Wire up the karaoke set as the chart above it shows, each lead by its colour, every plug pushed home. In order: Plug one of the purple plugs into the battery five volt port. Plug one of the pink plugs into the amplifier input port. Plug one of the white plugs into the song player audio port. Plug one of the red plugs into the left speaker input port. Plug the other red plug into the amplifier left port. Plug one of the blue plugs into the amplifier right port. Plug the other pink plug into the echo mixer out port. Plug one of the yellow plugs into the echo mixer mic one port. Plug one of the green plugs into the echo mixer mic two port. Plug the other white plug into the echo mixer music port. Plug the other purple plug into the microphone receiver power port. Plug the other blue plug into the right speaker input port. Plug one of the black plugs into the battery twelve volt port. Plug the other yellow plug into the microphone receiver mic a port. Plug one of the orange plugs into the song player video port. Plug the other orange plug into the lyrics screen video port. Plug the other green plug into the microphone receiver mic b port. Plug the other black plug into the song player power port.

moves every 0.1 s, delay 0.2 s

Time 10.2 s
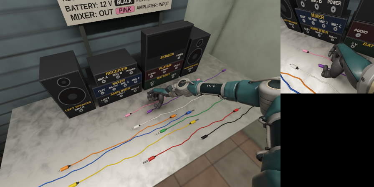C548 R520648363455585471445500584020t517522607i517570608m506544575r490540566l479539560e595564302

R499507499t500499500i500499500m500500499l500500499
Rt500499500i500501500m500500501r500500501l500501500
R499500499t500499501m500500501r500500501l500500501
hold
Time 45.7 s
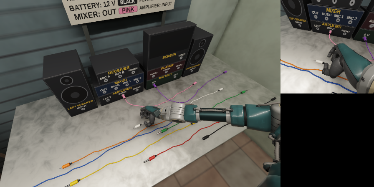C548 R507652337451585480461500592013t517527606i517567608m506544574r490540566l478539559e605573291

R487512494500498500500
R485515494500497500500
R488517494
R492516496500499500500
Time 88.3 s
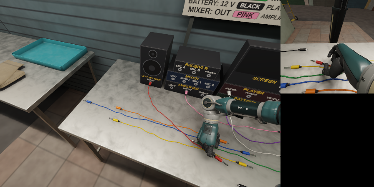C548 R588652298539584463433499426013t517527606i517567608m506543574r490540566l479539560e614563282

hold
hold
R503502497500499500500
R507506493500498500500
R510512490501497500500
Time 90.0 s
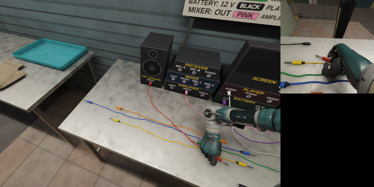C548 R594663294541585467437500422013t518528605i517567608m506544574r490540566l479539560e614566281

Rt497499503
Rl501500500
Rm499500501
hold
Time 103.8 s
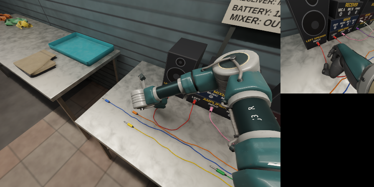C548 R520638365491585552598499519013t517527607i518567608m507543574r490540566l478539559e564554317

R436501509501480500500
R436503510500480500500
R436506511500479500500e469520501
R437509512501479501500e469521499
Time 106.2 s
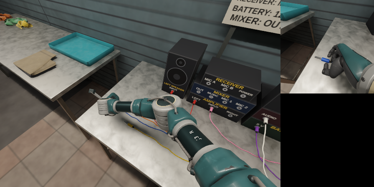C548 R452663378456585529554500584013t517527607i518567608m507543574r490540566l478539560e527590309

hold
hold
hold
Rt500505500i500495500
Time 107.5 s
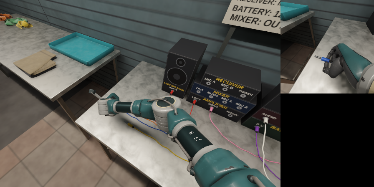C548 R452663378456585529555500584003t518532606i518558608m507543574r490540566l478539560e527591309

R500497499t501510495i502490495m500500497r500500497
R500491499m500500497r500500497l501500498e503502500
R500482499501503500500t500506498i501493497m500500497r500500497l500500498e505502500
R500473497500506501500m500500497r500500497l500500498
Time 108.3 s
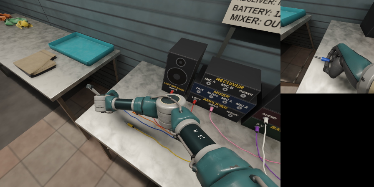C548 R455651377459585534564499577002t517534606i518557608m507544566r490540559l479540554e534586312

R558488477499515500500t502512494i502488493r500501499
R560491475499514500500t502513493i502487492m500501499l500501499
R559492475500514499500t502515492i503486491r499501499e542486500
R558494477500514499500r499501499e536477501
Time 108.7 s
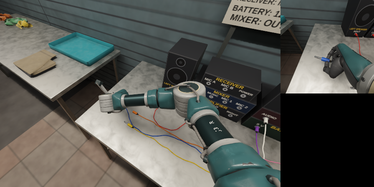C548 R478643369467584543580500560002t517534606i519557608m507544563r490541557l478541551e552579315

R559495478499515499500e537479498
R561495478499515499500e541486493
R562496477499515500500e539480492
R561499476499515500500e538484489
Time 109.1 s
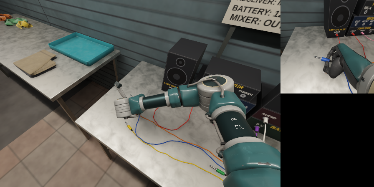C548 R503640359477585548591500543002t517534606i519557608m507545562r490542556l478542551e568571314

R560499477499515499500e541492484
R559498479499514499500e541497480
R559498479500514499500e540495478
R559499477500515500500
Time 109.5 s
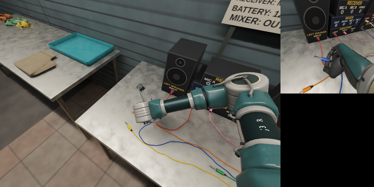C548 R530640350488585552598500522002t517534606i519557608m507545562r490542556l478542551e586566308

R560502477500515500500t503511494i502490494r500501499
R561504478499514500500t502509495i501491495
R561507478499514499500t502506497i501494497
R559510477500514499500
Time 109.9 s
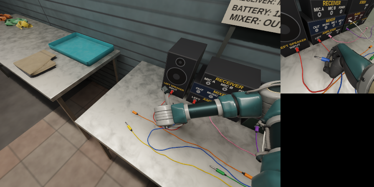C548 R556640341499585553600500501002t518534606i519557608m507545562r490543556l478542551e603564295

R556512477500514500500
R553513478500514500500i501493496
R555513477500514499500
R560514477500514499500
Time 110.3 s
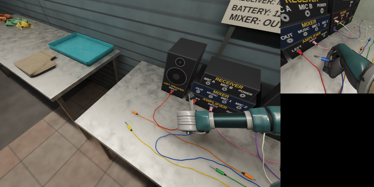C548 R582644331510585551598501480002t519534606i519557608m507545562r490543555l478542551e616564279

R560515483499514500500
R554515495499515500500
R543514508500513500500t500508496i501492495
R532512518500511500500t500510495i501490494
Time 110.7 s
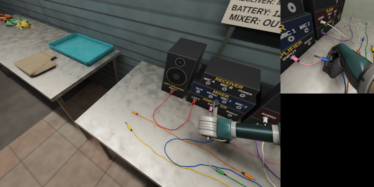C548 R608651324521586547592500460002t519534606i519557608m507545562r490543555l478542551e622563267

R521508520500508500500t501511494i502489494
R512504518500505500500t502513493i503488493
R506502511500503499500t501511494i502489494
Rt501507497i502493497
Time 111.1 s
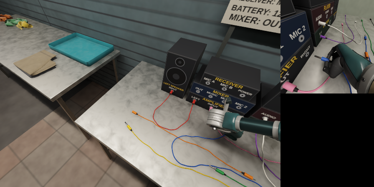C548 R621656331527586544585500447002t518534606i519557608m507545562r490543555l478542551e620565271

Rt500506497i501493497
hold
Ri501493496
R499499500
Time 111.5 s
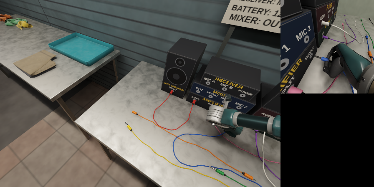C548 R622657333529586543584500445002t518534606i518557608m507545562r490543555l478542551e619566272

hold
R499499501
R499498503
R499498505501500500500
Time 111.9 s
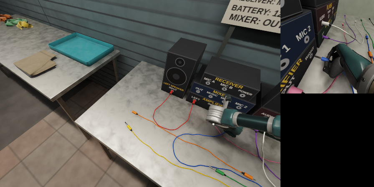C548 R622657333529585543584499445002t518534606i518557608m507545562r490543555l478542551e619566272

R499499505
R500499504
R501499504
R502499503
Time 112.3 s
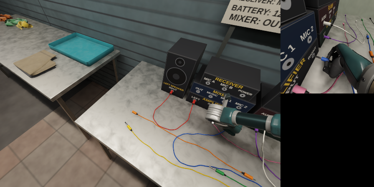C548 R622656336529585544584500445002t518534606i518557608m507545562r490543555l478542551e618566273

R501500502
R501499501e498498504
R500499500
R499499500
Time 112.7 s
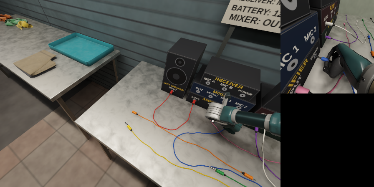C548 R623657337529585544584500445002t518534606i518557608m507545562r490543555l478542551e618566274

hold
hold
R499498499t501507497i502492495
R499496500i502491495
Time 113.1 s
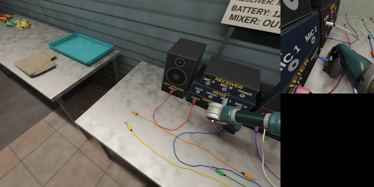C548 R624657337529585544584500445002t518534606i518557608m507545562r490543555l478542551e618566275

R500496501
R501497502t500508496
R501498503t500510495i502490494
R502499504t500508496i501491495
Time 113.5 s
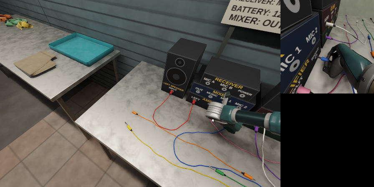C548 R624656338529585544584500445002t519534606i519557608m507545562r490543555l478542551e618565275

R502499505i501490494
R502499505t501510495i502489493
R502499506t502512494i503487492
R501499507t501514493i501485490
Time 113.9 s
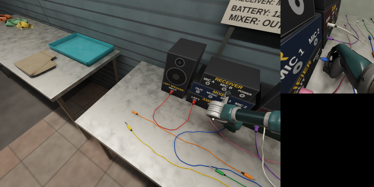C548 R625656339529585544584500445002t517534606i519557608m507545562r490543555l478542551e617565276

R500499506t502515492i500483489
R501499506t504516491i504482487
R501499507i504482488
R501499508
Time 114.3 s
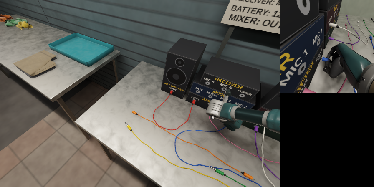C548 R626656341529585544583500445002t516535605i518558608m507545562r490543555l478542551e617566277

R502499509t504516492
R503498510
R503498510
R503498510
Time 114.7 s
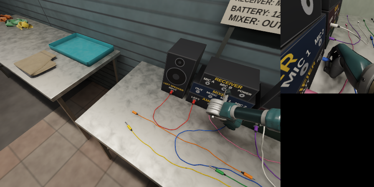C548 R627656343529585543583500445001t516535605i518558608m507545562r490543555l478542551e616566278

R502498509
hold
hold
R499498505t503508497i502490495
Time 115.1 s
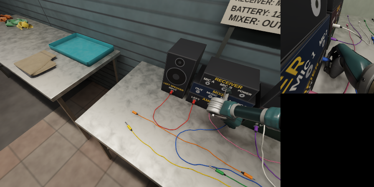C548 R628656344529585543583500445001t516535605i518558608m507545562r490543555l478542551e616566279

R498498503t501500500i500499500
Rt500499500i500501500
R498498501t500498501i500501500
R495495497t500497500i500501499
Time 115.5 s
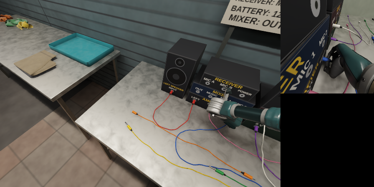C548 R627656344529585544583500445003t516535605i518560609m507545562r490543555l478542551e616566278

R493489492t500496500i500501499
R489483484t500494501i499506498m500499504r500498504l501498502
R485479477500502500500t501496501m500499506r500499503l501498503
R480475470500504500500i500503500m500500507r500498506l501498506
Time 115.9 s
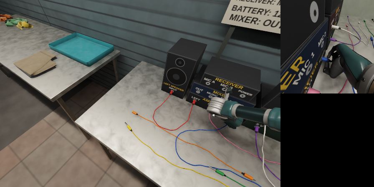C548 R625652341529585544584500445009t516530605i518564608m507544563r490542556l478541551e618564274

R477472464500505500500t501499500m500500506
R482472454500507499500m499500505l500499503
R493474446500510499500r500500502l500500502
R514482444500512500500m500500502r500500502l500500502
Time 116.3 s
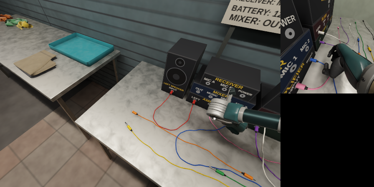C548 R617640325532585542579500439013t517528606i518567608m506544572r490540562l479539557e623561265

R532492447500513500500r500500502
R542499451500513500500r500500502
R546502456500512500500r500500502
R548502459499512500500e501494455
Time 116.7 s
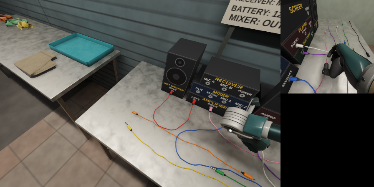C548 R628636303539585536567501426013t517527606i518567608m506544574r490540565l478539559e628557244

R549501462499512500500e499496459
R552501466500512499500e498497467
R555502468500512499500e499497474
R555501468500512500500e498497479
